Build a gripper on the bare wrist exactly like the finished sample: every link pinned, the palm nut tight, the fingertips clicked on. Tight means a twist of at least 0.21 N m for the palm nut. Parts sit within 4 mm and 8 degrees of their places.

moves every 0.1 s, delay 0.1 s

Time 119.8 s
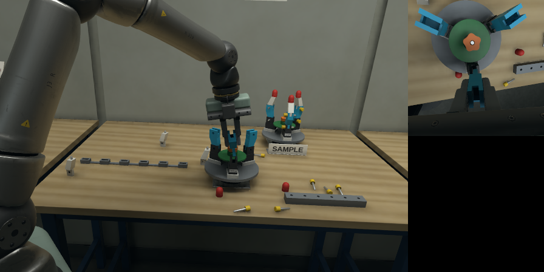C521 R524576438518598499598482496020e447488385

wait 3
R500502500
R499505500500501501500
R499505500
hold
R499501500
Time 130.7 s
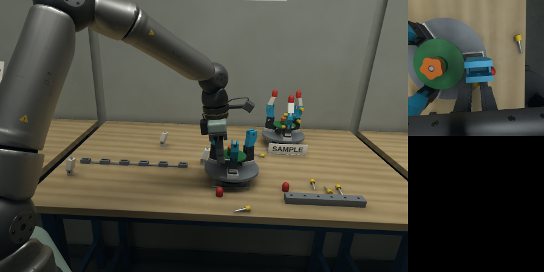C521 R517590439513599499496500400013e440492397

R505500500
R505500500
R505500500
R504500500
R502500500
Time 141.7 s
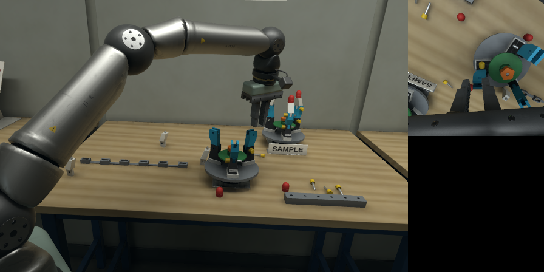C521 R545568461501599510417507444019e466516410

R521526550502477484500
R520538554503476483500
R520542552504477484500
R516544542505482488500
R512544530504488492500
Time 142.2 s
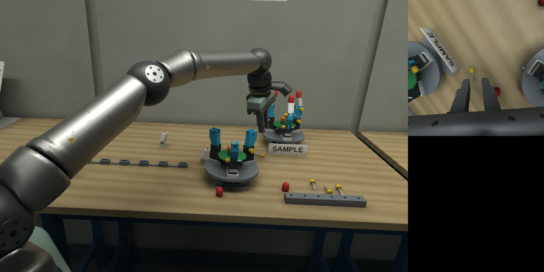C521 R556587487522595520451528418019e472535419

R506540516503493495500
R502536506
R500524502
R500513501
R500505500
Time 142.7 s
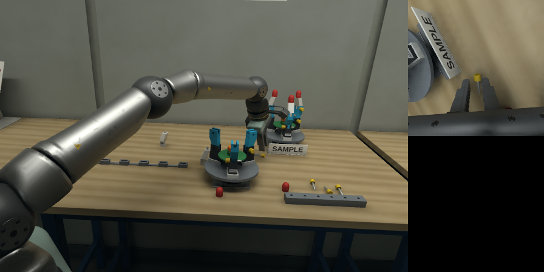C521 R557602492525594524458532415019e472541421

hold
hold
R501503500
R502507501500501499500
R504513503
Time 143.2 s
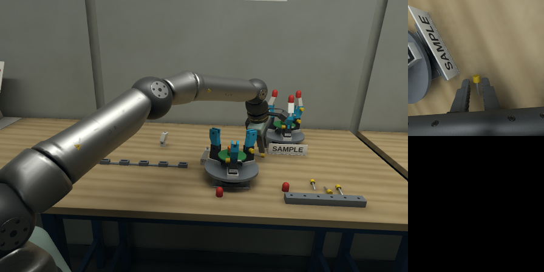C521 R558604492526594523457533416019e472541422

R505517504500501500500
R505515503
R502509502
R501503501
hold
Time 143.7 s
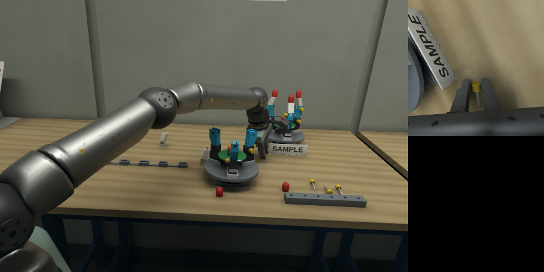C521 R559610493526594523457533416019e475547422

hold
R500501500
hold
hold
R500501500500500500482
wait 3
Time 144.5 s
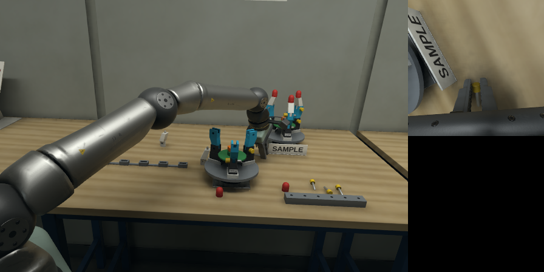C521 R559610493526594523457533416013e475547422

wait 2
R500498500
R498495500500498500500
R493488497499492501500
R486481494497485502500
R478476490495477504500
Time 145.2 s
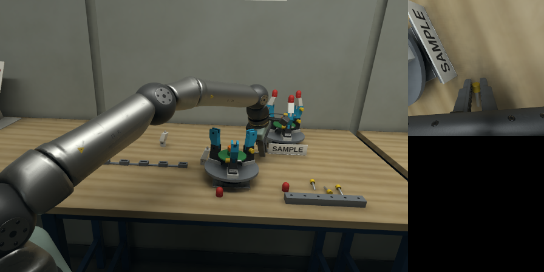C521 R556605492522595524467531411013e473542421

R471474486493470505500e492473493
R468474483492466504500
R467475484492465503500
R468478483491465502500
R469482482490465501500
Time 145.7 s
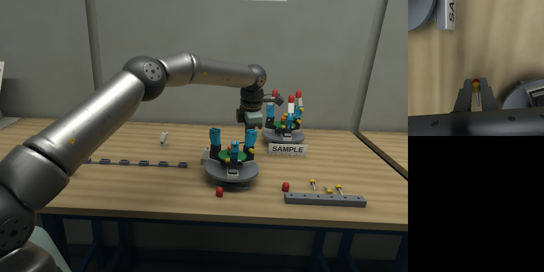C521 R539592484502598518525517405013e468526417

R469489482491465500500
R470495483491465499500
R473499484492468497500
R477500486493472497500
R485500490495481498500
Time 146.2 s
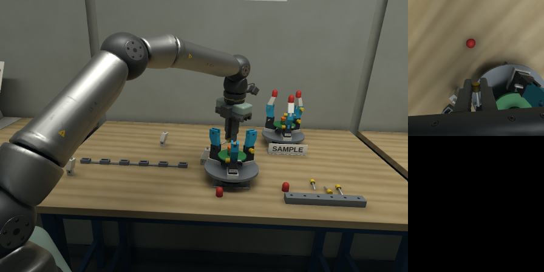C521 R524589475499600502577502436013e458515414

R493500495497491499500
R497500498499497500500
R498500500500499500500
hold
hold
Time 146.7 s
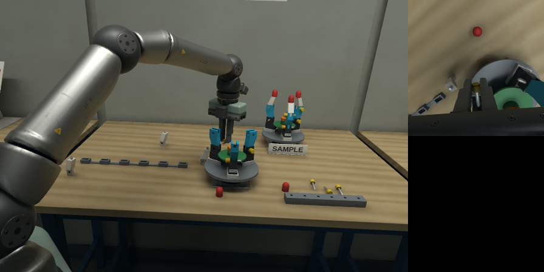C521 R522589474500600500582500443013e456513414

hold
R500500499
R499500498e497500501
R499500497e496499501
R498500496
R498500495
R497500495
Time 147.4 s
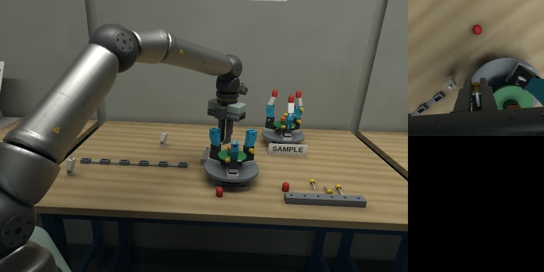C521 R521589472500600500582500443013e454512414

R497499496
R497500496
R497500496
R497500495
R497500495
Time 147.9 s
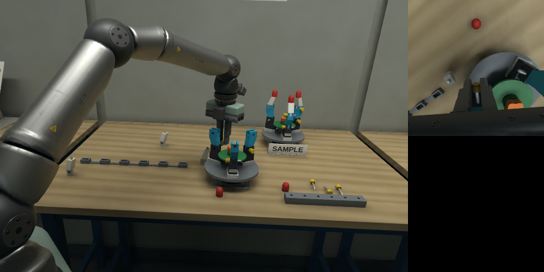C521 R519589470500600500582500443013e453509412

R498500496
R498500496
R497500496
R497500495
R497500495
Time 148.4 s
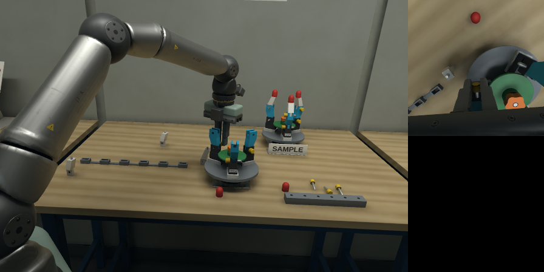C521 R518589467500600500582500443013e451507411

R497500496
R497500496
R498500497
hold
R500500499
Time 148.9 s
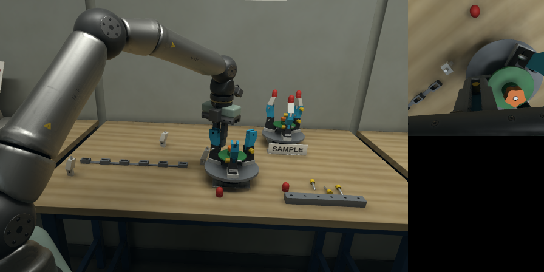C521 R516589466500600500582500443013e450506409

hold
hold
R500500499500500500510
R500500499500500500509
hold
hold
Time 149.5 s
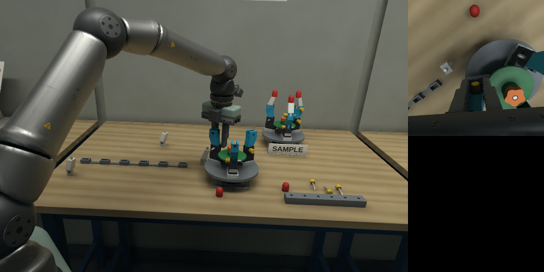C521 R516589465500600500582500443022e450505409

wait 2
R501498503
R503495505
R503492504
R501490503
R498491504500498500500
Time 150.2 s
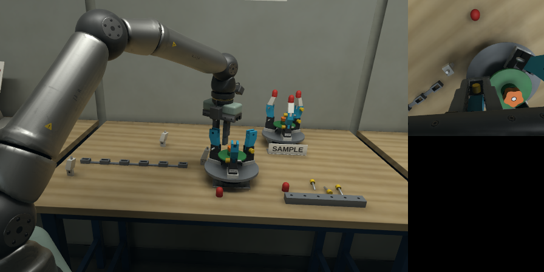C521 R517586467500600500582500443022e451506410

R493495507500493500518
R481498516500482500500
R468499527500470500500
R459501535500461500500
R455503539500457500500
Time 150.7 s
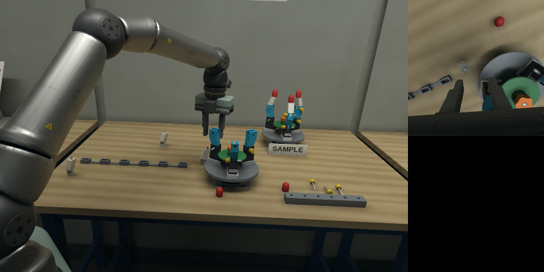C521 R507584476500600500597500475040e447506411

R454506541500456500500e488512515
R453509541500455500500
R453511540500455500500
R455512539500456500500
R457512538501459500500
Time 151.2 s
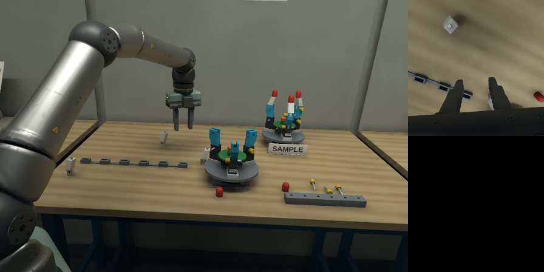C521 R479589501500600499577500564040e442515421

R462510533501464500500
R474506522500475500500
R486504512500487500500
R495502504501495500500
R499500501
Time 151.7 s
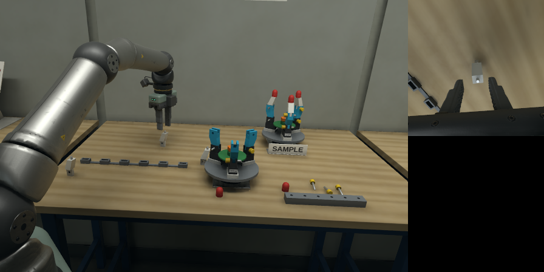C521 R467592512500600500546500589040e440523426

hold
hold
R501502500
R501505501
R500513501499500501500
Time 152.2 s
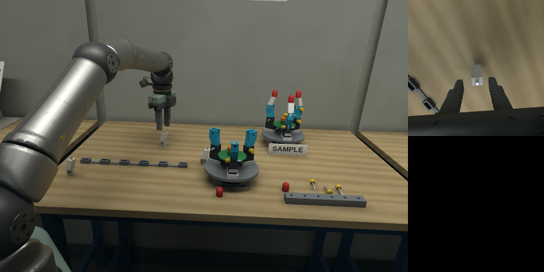C521 R467593512500600500545500589040e440523427

R500519501
R501523501500500500500
R500521500
R500514500
R500508500
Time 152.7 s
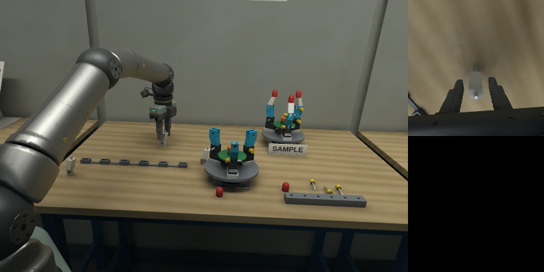C521 R467604513500600500545501589040e441527428

hold
hold
hold
R500500500500500500460
hold
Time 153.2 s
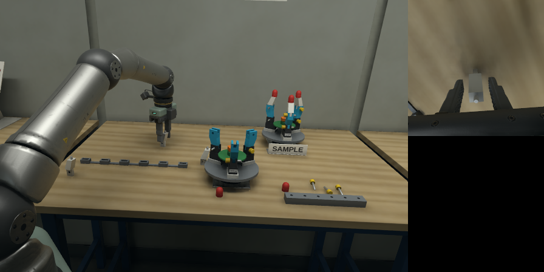C521 R467604513500600500545500589025e441527428

hold
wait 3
R500498500
R502494498500502500500
R511485492499510500500
R521477484499518501500
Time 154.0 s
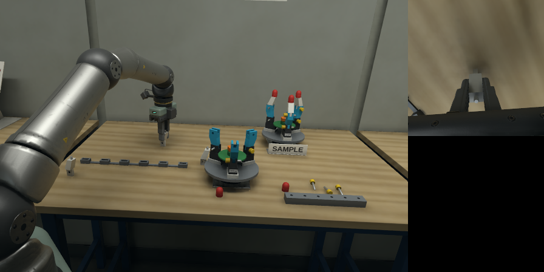C521 R468603512500600499548501588019e442525427

R532473476498528502500e508483487
R541471469498536502500e511481485
R546470466498539503500e515481483
R547469465498540503500
R546469465498540503500
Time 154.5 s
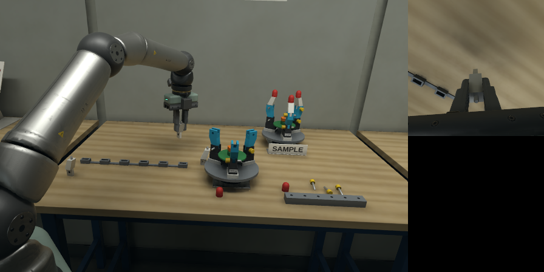C521 R489587496495600498590505543019e448515418

R546469466499540503500
R546469466500540503500
R546470467500540503500
R546471467500541503500
R547473466501541503500
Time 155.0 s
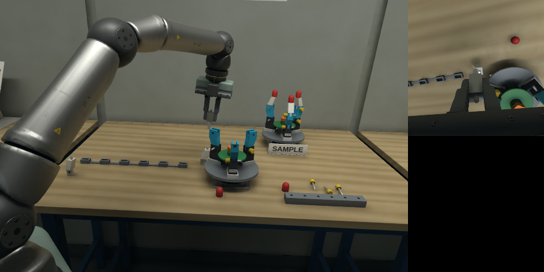C521 R514570477490599504594511467019e459509409

R547480467502540503500
R545488469502538502500
R537499475502531502500e512501492
R526505482502522501500
R514507491500512500500
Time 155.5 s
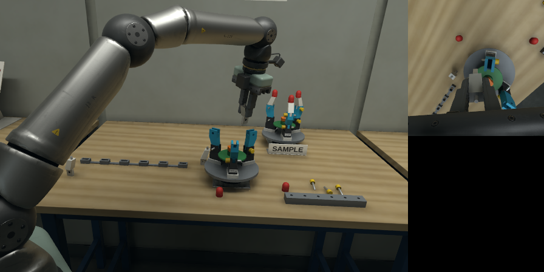C521 R537563460491598515551517416019e467508402

R505505496500504500500
R501504499
hold
hold
hold
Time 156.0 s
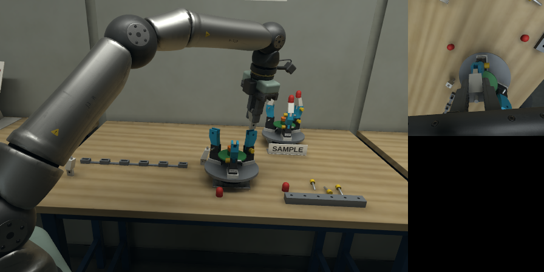C521 R539565459492598516546518413019e467508402

hold
R500502500
R500504500500501499500
R500504501
R500502500
hold
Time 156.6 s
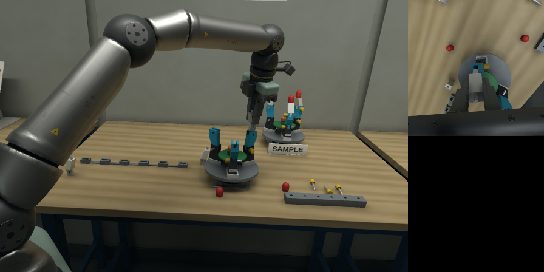C521 R539567459493599516545517412019e466508402

R500500499
R500501499
R500502500499500500500
R499502501496500499500
R499501503493500497500
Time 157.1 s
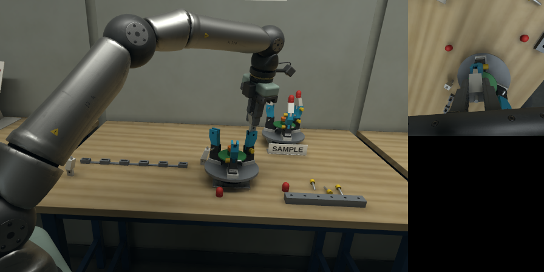C521 R539567458493599513545515412019e466509403

R499502503492500495500
R499503502492500495500
R499502502494500496500
R499504502496500498500
R499505501
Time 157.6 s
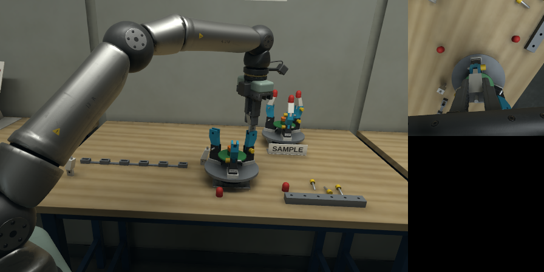C521 R538569460500600501545501411019e464512408

R500505500499500500500
R500505499
R500505500
R500505500
R500505500
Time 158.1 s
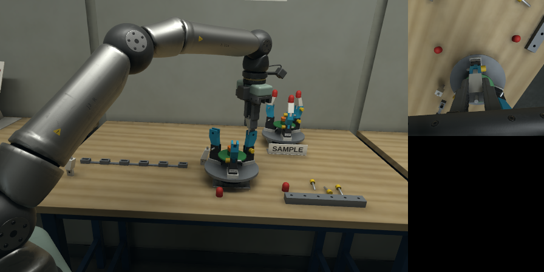C521 R538572460500600500545500411019e464512408

R500504500
hold
hold
R500500500500500500510
R500500500500500500509
hold
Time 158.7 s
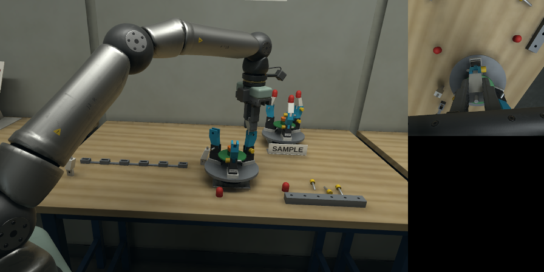C521 R538573460500600500546500411029e464512408

hold
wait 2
R500497500
R500491500
R500481500
R499473501500501500512
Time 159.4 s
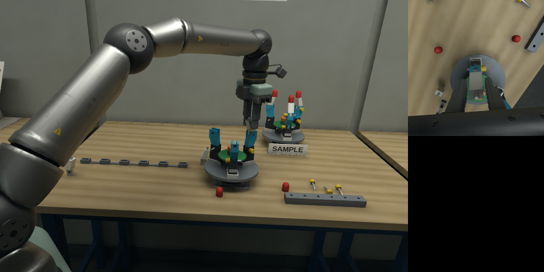C521 R538568460500600500545500411028e464512408

R492473504501504499500
R483479508501509498500
R469489515501516497500
R458500522501522496500
R451512524501525495500e453488509
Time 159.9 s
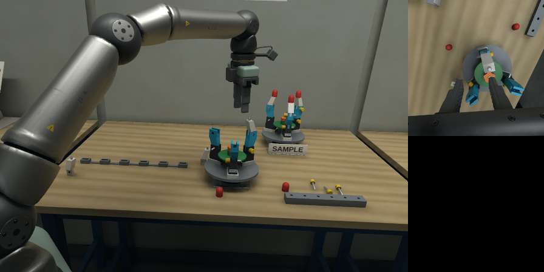C521 R526560467505600501523500403040e453506408

R452523524501525494500e452494511
R457532521500522495500
R465538516500518496500
R479541510500512498500
R491540505500505499500
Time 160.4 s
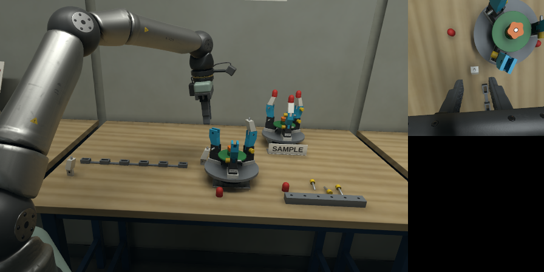C521 R505577477513599498486500401040e434506415

R498537501
R499531500500500500500
R500521500
R500511500
hold
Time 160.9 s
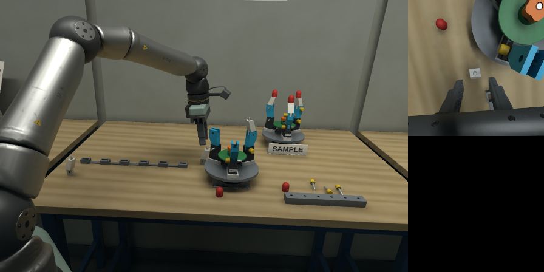C521 R505592477514599498485500401040e434510418

hold
R500500500
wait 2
R501502500
R501505500
R502513500
R504520500500499500500
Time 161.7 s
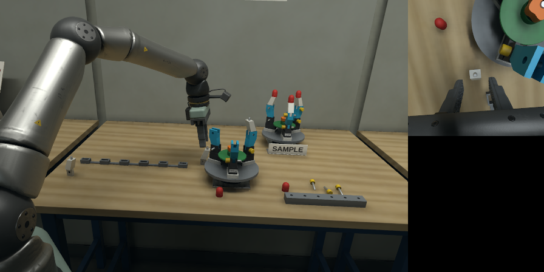C521 R505595477514599498485500401040e434511419

R504523500
R503521499
R502514500
R501508500
Re498502502
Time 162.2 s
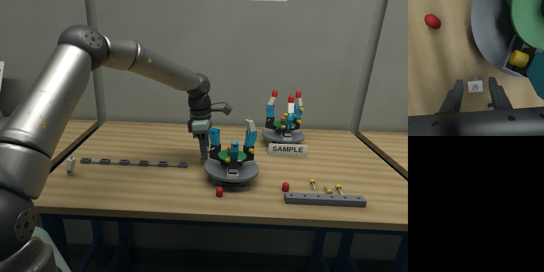C521 R507604477514599498486500401040e436514421

hold
hold
R500500500
R500500500501500500460
hold
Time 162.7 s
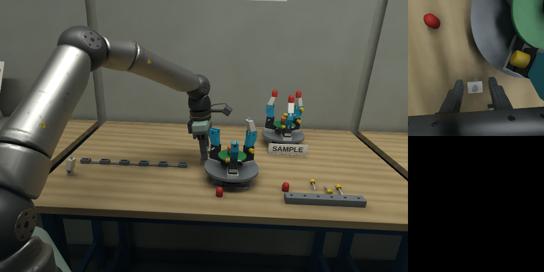C521 R507604477514599498486500401026e435514421

R500500500500500500500
hold
hold
hold
R500497500
R500492500
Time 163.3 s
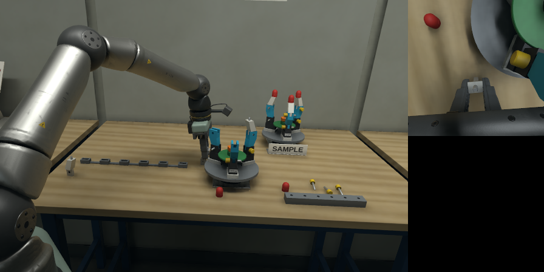C521 R507604477514599498486500401019e435514421

R500481500
R500470500
R500462500
R500458500
R500456499
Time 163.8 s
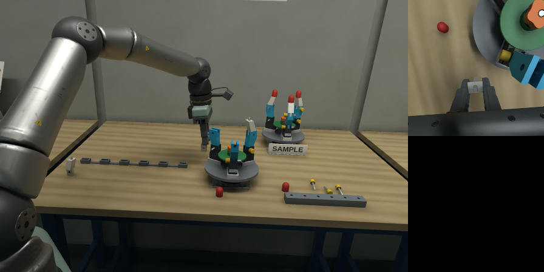C521 R506584477514599499486501401019e435509417

R502455497501502500500
R505457489503508500500e497486487
R508459480505515499500
R510468472507520498500
R513479468508523497500
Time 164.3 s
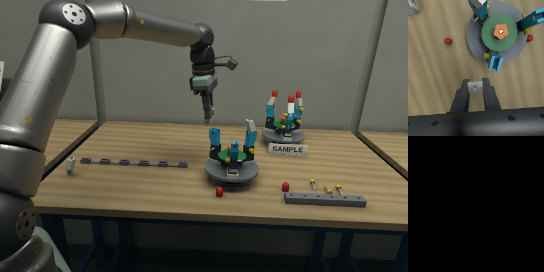C521 R510564469516599503466508406019e432499408

R511493473507519497500
R507504481505513498500
R504507490502507499500
R501505497500503499500
hold
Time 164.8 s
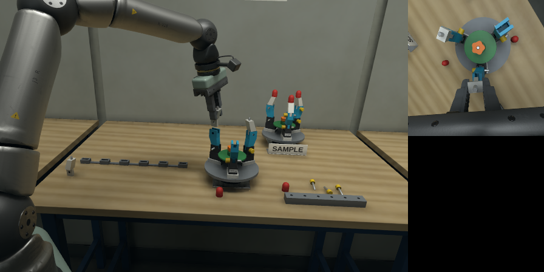C521 R513564460520598507447517417019e429495402

hold
hold
R500502500
R500504500501500500500
R500504500
R500503500
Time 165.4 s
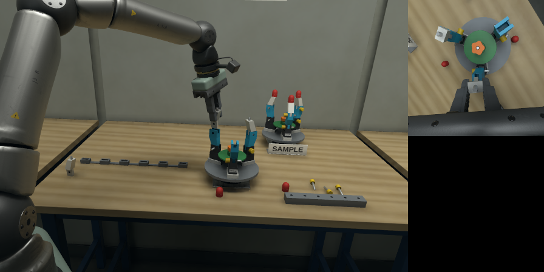C521 R513566460521598507447517417019e429494402

R499502500
R499501499
R499500498
R500501499
R501501501498500501500
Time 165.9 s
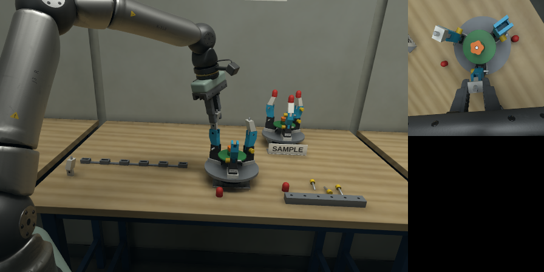C521 R513567459521598508447518417019e429494402

R501502502495500503500
R502502503493500504500
R502502503493499505500
R501503502493500505500
R501504501494500503500
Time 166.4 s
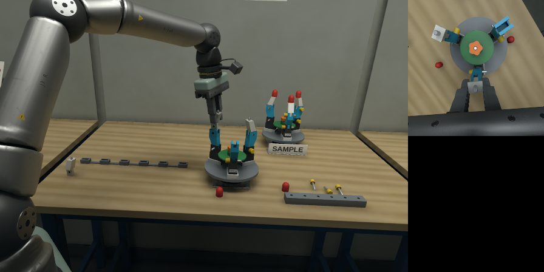C521 R513567460514599497446505416019e434500408

R500505501497500502500
R500505500499500501500
R500505500
R500505501
R500505501
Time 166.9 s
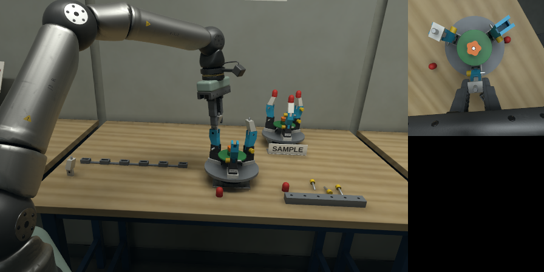C521 R514570461512599493446500416019e435502410

R500505500
R500505500
hold
hold
R500500500500500500510
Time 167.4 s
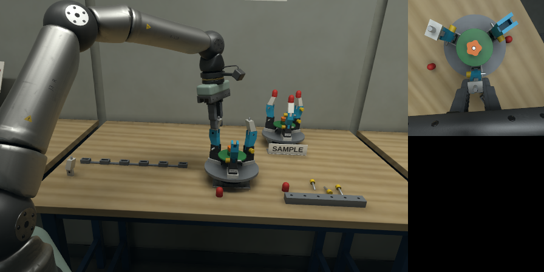C521 R514572461511599493446500416019e435503411

R500500500500500500509
hold
hold
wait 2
R500496500
R500491500
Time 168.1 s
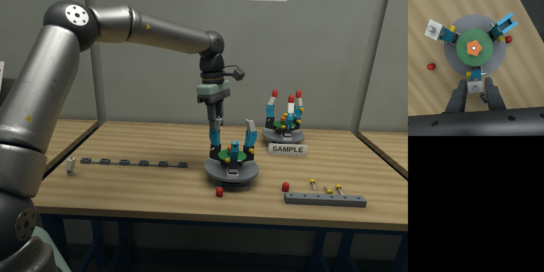C521 R514572461511599493446500416028e435502411

R500480499
R498471499
R489469499500499500500
R478474499500498501512
R463483497501497501500e476484484
